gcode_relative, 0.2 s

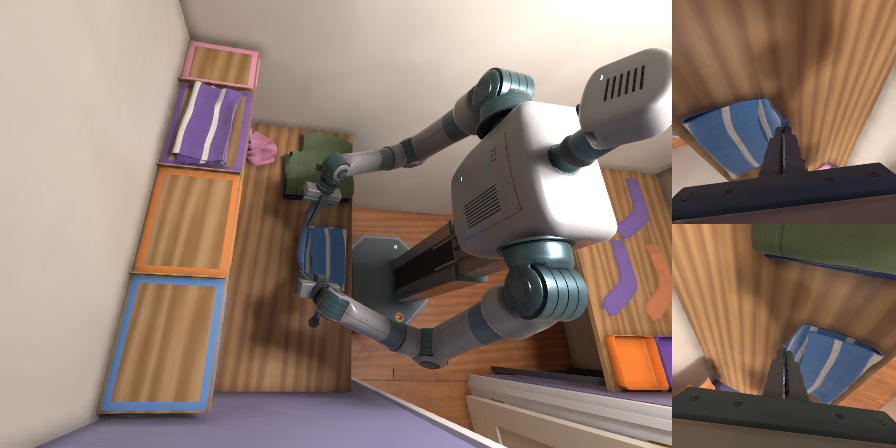R 498 -71 98, 27 47 -84, -95 -1 -31, 4. L 501 121 100, 27 -46 -84, 95 0 30, 4. Base. Camera 577 339 1202, -16 -35 -92, -98 -1 17

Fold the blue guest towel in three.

T1 G91 G1 X-21.9 Y-0.4 Z2.3 A0.0 B-3.7 C0.0 S0.0
T2 G91 G1 X-21.8 Y0.9 Z3.3 A0.0 B-3.7 C-0.2 S0.0
